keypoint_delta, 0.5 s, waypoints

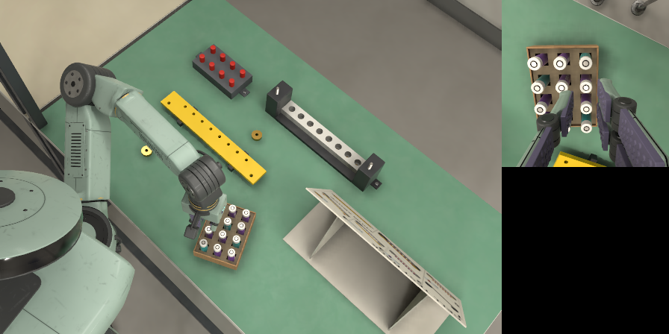R -62 1220 440, 0 100 0, -94 0 34, 24. Base. Camera 1367, 3 90 43, 100 -3 0

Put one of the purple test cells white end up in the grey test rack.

R502515511500499500500499499
